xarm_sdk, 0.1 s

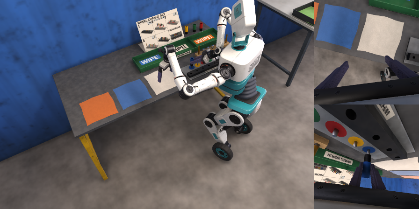R 424 46 896, 78 26 -57, -31 95 0, 24. L 414 410 1019, 21 0 -98, 0 -100 0, 128. Base. Camera -493 1416 2264, 47 -46 -76, -76 -64 -8
right.set_servo_cartesian([424.3, 46.4, 896.2, -179.8, 55.4, -161.5])
right.set_gripper_position(162)
left.set_servo_cartesian([414.4, 409.7, 1019.0, 179.9, -11.9, 0.1])
left.set_gripper_position(850)
base.move(0.0, 0.0, 0.0)

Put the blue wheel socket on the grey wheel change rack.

right.set_servo_cartesian([424.0, 46.6, 892.5, -179.9, 55.4, -161.6])
right.set_gripper_position(0)
left.set_servo_cartesian([414.3, 409.7, 1018.9, 179.9, -11.9, 0.1])
base.move(-0.1, -0.1, 0.0)
